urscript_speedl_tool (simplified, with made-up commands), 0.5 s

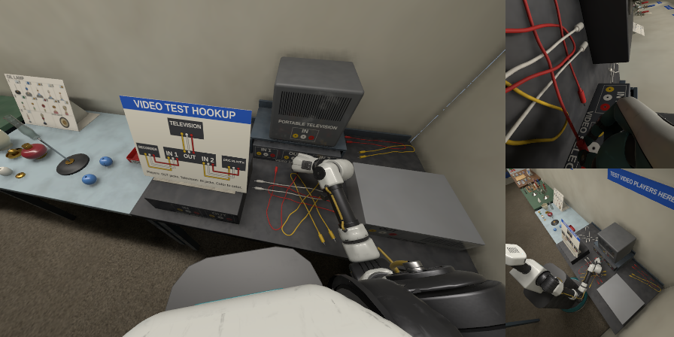R 209 611 474, 13 74 66, -98 0 19, 0, tips 15 36 124, 16 56 126, 6 45 63, -10 42 56, -22 42 51. Base. Head -9 52. Camera 661, 0 80 60, 100 0 0

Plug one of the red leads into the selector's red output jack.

speedl(in_tool([-0.004, -0.016, 0.002, 0.00, 0.00, -0.01]), a=5)
rq_move(255)
set_thumb([0.000, 0.000, 0.000])
set_index([0.000, 0.000, 0.000])
set_middle([0.000, 0.000, 0.000])
set_ring([0.000, 0.000, 0.000])
set_little([0.000, 0.000, 0.000])
set_base([0.000, 0.000, 0.000])
set_head([0.00, 0.00])
